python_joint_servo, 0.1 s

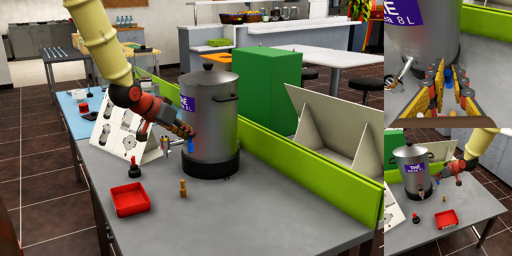R joints -8 19 51 88 1 -30 -1, 731 95 205, 77 10 -63, 13 -99 1, 13. Torso joints 316. Base. Camera 125 -663 583, 59 72 -35, 76 -65 -4
arm.servo_j([-0.138, 0.337, 0.898, 1.535, 0.021, -0.518, -0.022])
arm.gripper.move(0.013)
torso.move(0.316)
base.move(0.000, 0.000, 0.000)

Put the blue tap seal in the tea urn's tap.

arm.servo_j([-0.206, 0.306, 0.881, 1.548, -0.007, -0.481, 0.001])
arm.gripper.move(0.000)
